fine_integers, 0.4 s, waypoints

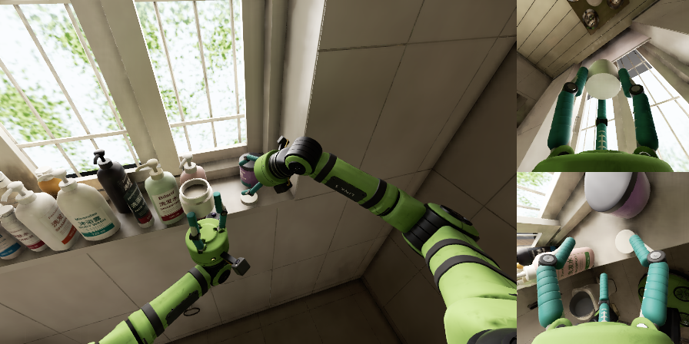R 603 -142 110, 61 35 -71, 12 -93 -35, 86. L 410 0 254, 0 0 100, 12 -99 0, 52. Camera 131 -25 550, 73 -22 -65, -29 -96 0
60253,-14175,10952,-25985,86,-9296,8572,41034,17,25370,-42,62,-30215,5215

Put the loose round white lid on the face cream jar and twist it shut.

60468,-14628,8632,-26019,268,-9364,8572,41020,29,25391,-38,56,-30192,3605
